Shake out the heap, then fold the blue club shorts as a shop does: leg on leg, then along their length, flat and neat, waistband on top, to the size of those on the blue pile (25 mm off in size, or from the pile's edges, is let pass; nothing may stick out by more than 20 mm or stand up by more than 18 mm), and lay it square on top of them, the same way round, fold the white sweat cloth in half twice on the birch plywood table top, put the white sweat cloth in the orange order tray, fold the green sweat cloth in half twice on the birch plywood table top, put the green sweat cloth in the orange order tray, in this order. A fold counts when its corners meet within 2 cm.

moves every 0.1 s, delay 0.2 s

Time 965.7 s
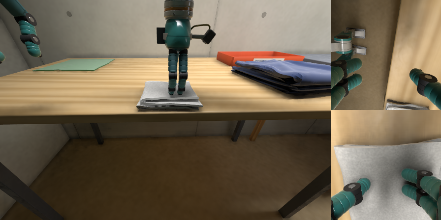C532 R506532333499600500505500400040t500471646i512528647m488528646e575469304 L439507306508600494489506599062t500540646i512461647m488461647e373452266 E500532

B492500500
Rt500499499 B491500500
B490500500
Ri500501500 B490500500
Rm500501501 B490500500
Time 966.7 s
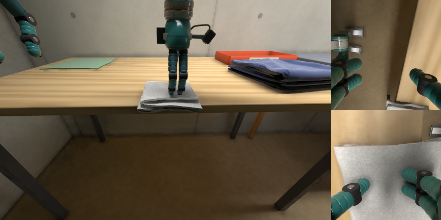C532 R506530332499600500504500400040t500471645i512528646m488528647e575467302 L439505305508600494490506599062t500540646i512461647m488461647e372450266 E500532

Rm500501500
hold
Rt500500501
hold
hold
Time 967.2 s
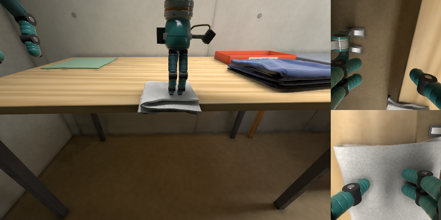C532 R507527331499600500505500400040t500471646i512528646m488528647e576464302 L439501304508600495489506599062t500540646i512461647m488461647e374447264 E500532

hold
R500493500
R500486499i500501501
R500482499i500500501
R500484499i500499500m500499500
R500490500
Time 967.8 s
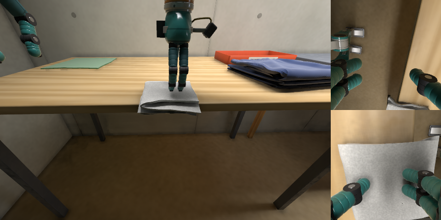C532 R504528329499600500504500400041t500471646i512529647m488529647e573467300 L436507303508600494490506599062t500540646i512461647m488461647e370453264 E500532

R499496500
hold
hold
R501498498503500500500t500497500i500503500m500504500
R501496495507500500500t500488499i500512500m500512500
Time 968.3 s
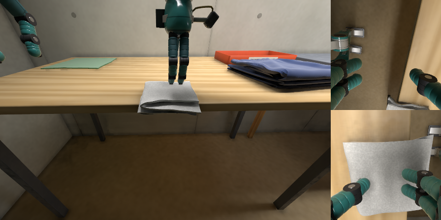C532 R503525329499600500504500400040t500471646i512528647m488528647e573466300 L436507303508600494490506599062t500540646i512461647m488461647e370453264 E500532

R502495491510500500500m500512500
R502494488513499500500
R502495487515499500500
R501496486516499500500
R501498485516500501500
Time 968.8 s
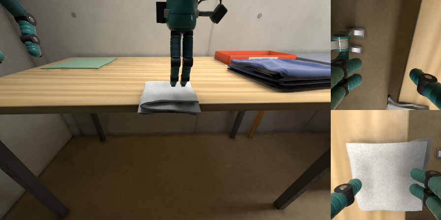C532 R504522325499598520505520402063t500459645i512540647m488539647e578463298 L436507303508600494490506599062t500540646i512461647m488461647e370453264 E500532

R501500484516500501500
R501502483516499501500
R500504482516499501500
R499506481516499501500
R499508482516499500500e489509504
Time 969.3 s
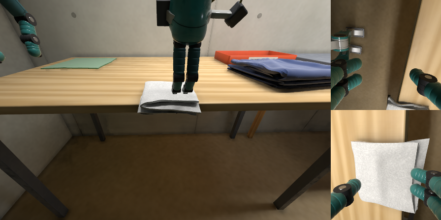C532 R505522316497587549505549413064t500459645i512540647m488540647e580464298 L436507303508600494490506599062t500540646i512461647m488461647e370453264 E500532

R500510483516500500500e484511504
R500513485516500501500e481510504
R501519487516500501500e476510505
R501523489516500501500e472512505
R501522493515500501500e471512503
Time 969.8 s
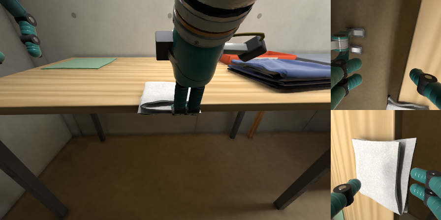C532 R508524309494566575505575434064t500459645i512540647m488540647e574464302 L440502303508600494489506599062t500540646i512461647m488461647e374447264 E500532

R500520497513500501500e473508502
R500516502509500501500e475501501
R500511505506500500500e479494502
R500505504503500500500e488494501
hold
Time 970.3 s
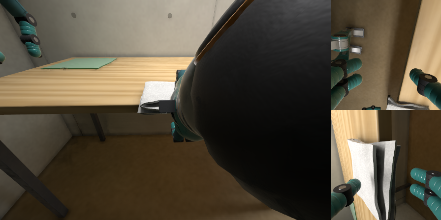C532 R508532309493551586504586449064t500459645i512540647m488540647e560466303 L439502304508600494489506599062t500540646i512461647m488461647e374447264 E500532

hold
R500501500
hold
R500500503e498496500
R500500505e497493500
R499500505e497492500
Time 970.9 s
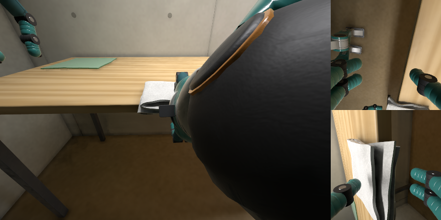C532 R505538308494550586503586450064t500459645i512540647m488540647e556471301 L436507303508600494490506599062t500540646i512461647m488461647e370453264 E500532

R499500505e497493500
R499499506e498494500
R500500506e499495500
R500500506e499495500
R500500505e499496500
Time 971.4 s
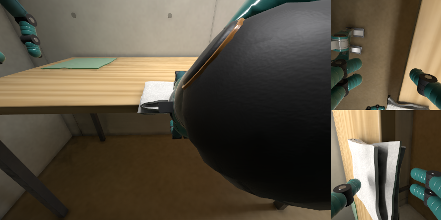C532 R507532313493550586504586450064t500459645i512540647m488540647e558461304 L439501304508600494489506599062t500540646i512461647m488461647e374447264 E500532

R500499505500500499500
R500499506
R499499506
R499499506
R500498505
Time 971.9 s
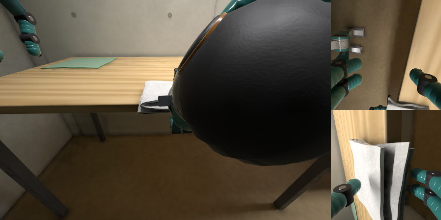C532 R504538314494550586504586450064t500459645i512540647m488540647e555465302 L436507303508600494490506599062t500540646i512461647m488461647e370453264 E500532

R500497504
R499496503
R499495503
R500495502
R500495501
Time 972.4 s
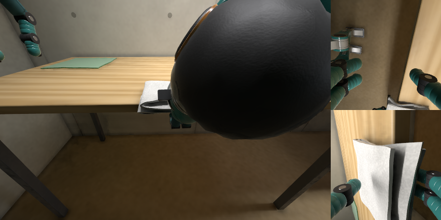C532 R504536317494550586504586450064t500459645i512540647m488540647e556463302 L436507303508600494490506599062t500540646i512461647m488461647e370453264 E500532

R500495500
R500494500
R500494500
R500494500
R500495500
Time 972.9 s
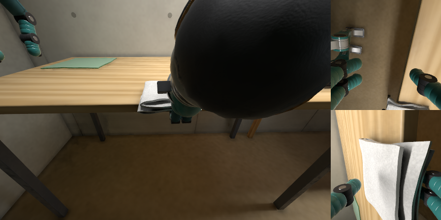C532 R504533317494550586504586450064t500459645i512540647m488540647e557460302 L436507303508600494490506599062t500540646i512461647m488461647e370453264 E500532

R500496500
R500498500
hold
hold
R500501500t500503500i500497500m500497500
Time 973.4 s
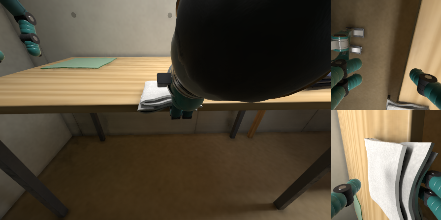C532 R504531317494550586504586450064t500459645i512540647m488540647e558459302 L436507303508600494490506599062t500540646i512461647m488461647e370453264 E500532

R500503499t500505500i500495500m500495500
R500504499i500495500m500495500
R500504499t500505500i500495500m500495500
R500503499t500505500i500495500m500495500
R500503499i500495500m500495500
R500502499t500505500i500495500m500495500
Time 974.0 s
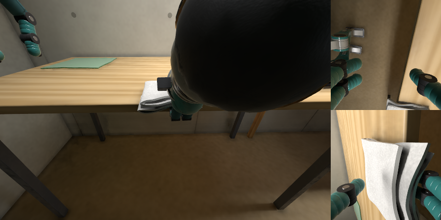C532 R504533317494550586504586450051t500465645i512534647m488534647e557461302 L436507303508600494490506599062t500540646i512461647m488461647e370453264 E500532

Rt500504500i500495500m500495500e498498500
Rt500504500i500495500m500495500
Rt500504500i500495500m500494500
Rt500504500i500495500m500494500
Rt500504500i500495500m500494500
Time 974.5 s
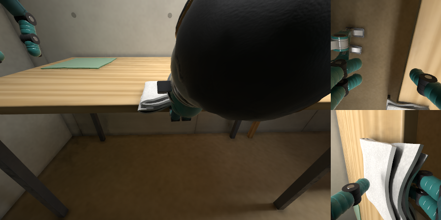C532 R504534316494550586504586450038t500471645i512527647m488527647e557461302 L436507303508600494490506599062t500540646i512461647m488461647e370453264 E500532

Rt500504500i500495500m500494500
Rt500504500i500495500m500494500
Rt500504500i500495500m500494500
Rt500504501i500495500m500494500
Rt500504501i500495500m500494500
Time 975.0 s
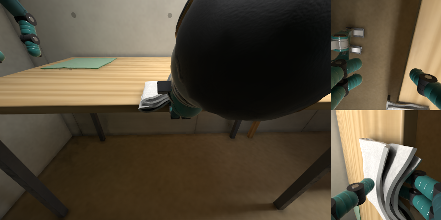C532 R504534316494550586504586450023t500478645i512519647m488517647e557461302 L436507303508600494490506599062t500540646i512461647m488461647e370453264 E500532

Rt500505500i500494500m500494500
Rt500506500i500494500m500494500
Rt500506500i500494500m500494500
Rt500506499i500494499m500493499
Rt500507499i500494499m500493499
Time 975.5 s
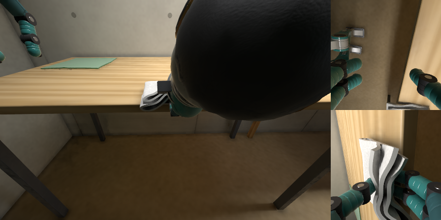C532 R504534316494550586504586450011t500483646i512513647m488511648e557461302 L436507303508600494490506599062t500540646i512461647m488461647e370453264 E500532

Rt500503499i500493499m500492499
Rm500497499
Ri500493499
Ri500493499
Ri500493499
Rt500506498i500496498m500495498
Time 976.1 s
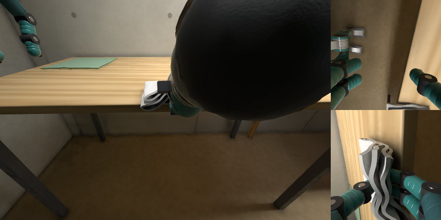C532 R504534316494550586504586450009t500483647i512508648m488509648e557461302 L436507303508600494490506599062t500540646i512461647m488461647e370453264 E500532

Rt500513495i500491496m500490496
Rt500519491i500487493m500485493
Rt500522490i500484492m500483492
hold
Ri500485493
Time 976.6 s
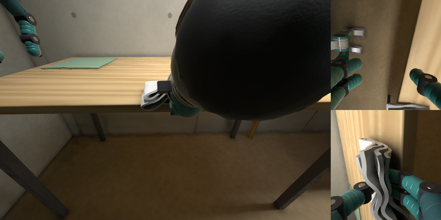C532 R504534316494550586504586450006t500484646i512506647m488508647e557461302 L436507303508600494490506599062t500540646i512461647m488461647e370453264 E500532

R500499501m500485493
R500493502498500500500
R500487503496500500500
R500482504493500500500
R500480506491500500500t500520491
R499479509489500500500e519469494
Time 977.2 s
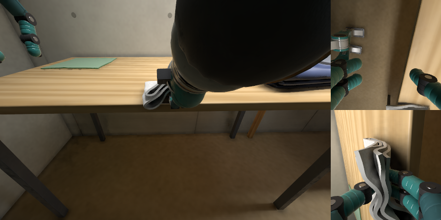C532 R504528318494557582504582443005t500484646i512506647m488507647e561455301 L436507303508600494490506599062t500540646i512461647m488461647e370453264 E500532

R499481510487500499500
R499482511486500499500
R499483512485500499500
R499484512486500499500
R499485512486500499500
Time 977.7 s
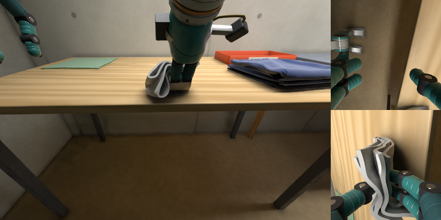C532 R504519323496574567505568426005t500485646i512506647m488508647e571441297 L436507303508600494490506599062t500540646i512461647m488461647e370453264 E500532

R499486512486500499500e508485493 Le500500500
R499487513486500499500e506486494
R499486514486500499500
R499486514486500499500
R499485516486500499500
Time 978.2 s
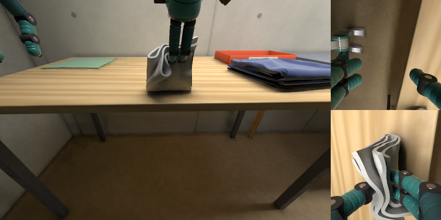C532 R503511330497590544506544410005t500485646i512506647m488508647e574434294 L436507303508600494490506599062t500540646i512461647m488461647e370453264 E500532

R499486517486500499500
R499485516487500499500
R499483514488500499500
R501479511489501500500
R502477509491502500500
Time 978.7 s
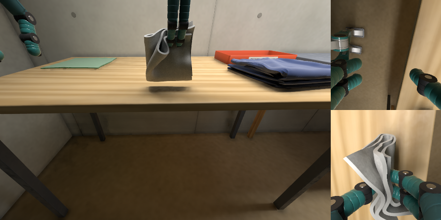C532 R502503337499597522506522403005t500485646i512507648m488508648e571434295 L436507303508600494490506599062t500540646i512461647m488461647e370453264 E500532

R503476506493502500500
R503477505494501499500
R503482503495501499500
R502488502497501500500
R501494501
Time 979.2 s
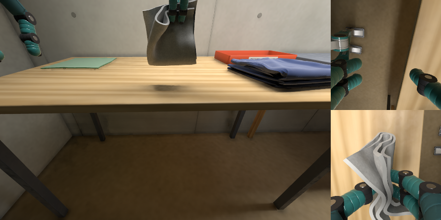C532 R504491340499600508503508400005t500486645i512507648m488508648e568432295 L436507303508600494490506599062t500540646i512461647m488461647e370453264 E500532

hold
hold
hold
hold
hold
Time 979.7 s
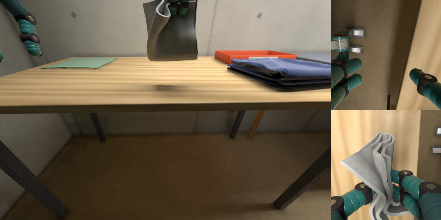C532 R504490340499600508503508400005t500486645i512507648m488508648e568431295 L436507303508600494490506599062t500540646i512461647m488461647e370453264 E500532

R502497500499504499500
R505494501499508499500
R508492502499512500500
R511490503499515500500
R511489503499516500500
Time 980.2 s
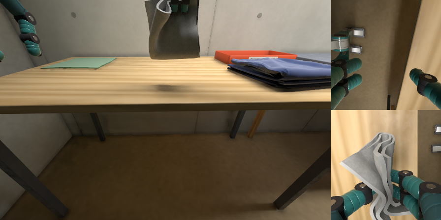C532 R506488341501600507493507401005t500486645i512507648m488508648e568430294 L436507303508600494490506599062t500540646i512461647m488461647e370453264 E500532

R511488503499517500500
R512488503499517500500e502491496
R511489503499516500500
R509491502499513500500
R506495501499509500500
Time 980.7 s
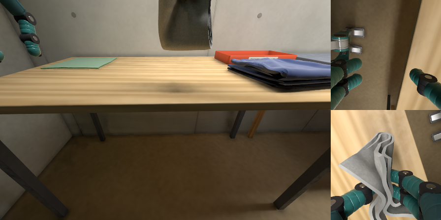C532 R513481342502600505460505408005t500486645i512507648m488508648e569426292 L436507303508600495490506599062t500540646i512461647m488461647e370453264 E500532

R503496501500505500500
hold
hold
hold
hold
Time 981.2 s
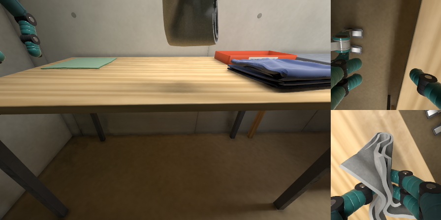C532 R514480342503600504455505411005t500486645i512507648m488508648e570426292 L436507303508600494490506599062t500540646i512461647m488461647e370453264 E500532

B502498500
B504494500
B508490499
B511486499
B514482499
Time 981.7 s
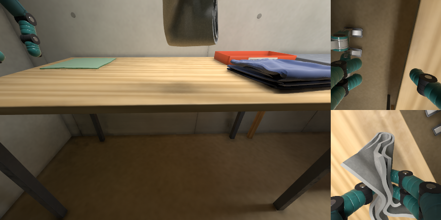C532 R519474346503600504456505411005t500486645i512507648m488508648e575420295 L442501305508600495489506599062t500540646i512461647m488461647e375447265 E500532

B516478499
B519475499
B521472498
B523470498
B525468498
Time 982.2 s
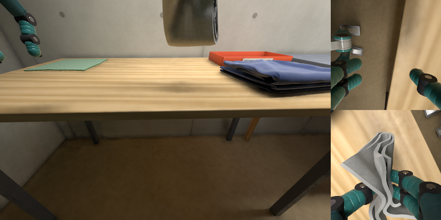C532 R520477348503600504455505411005t500486645i512507648m488508648e576423297 L443504308508600495490506599062t500540646i512461647m488461647e377449269 E500532

B526465498
B527463498
B528463498
B529462498
B530462498
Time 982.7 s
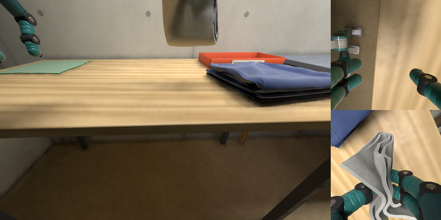C532 R520478348503600504454505411005t500486645i512507648m488508648e575424297 L442505309508600494491506599062t500540646i512461647m488461647e375451271 E500532

B529462498
B528463498
B527464498
B526466498
B524468498
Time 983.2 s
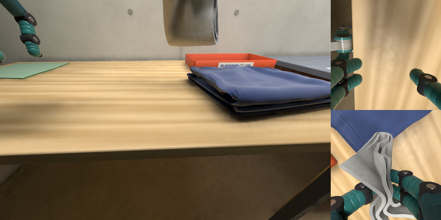C532 R521477347503600504456505410005t500486645i512507648m488508648e577423297 L444504306508600495489506599062t500540646i512461647m488461647e378450266 E500532

B523470498
B521473499
B518476499
B516479499
B513483499
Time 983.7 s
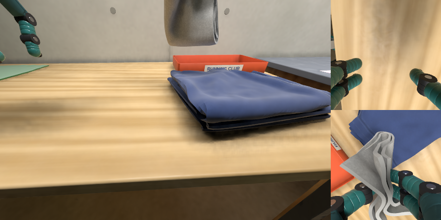C532 R519482346503600504456505410005t500486645i512507648m488508648e573428295 L441510306508600494489506599062t500540646i512461647m488461647e374455265 E500532

B510487499
B507491499
B504495500
hold
hold
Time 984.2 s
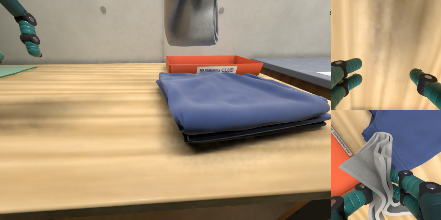C532 R517478343503600504454505411005t500486645i512507648m488508648e572424292 L439505304508600494491506599062t500540646i512461647m488461647e372451266 E500532

hold
hold
hold
hold
hold
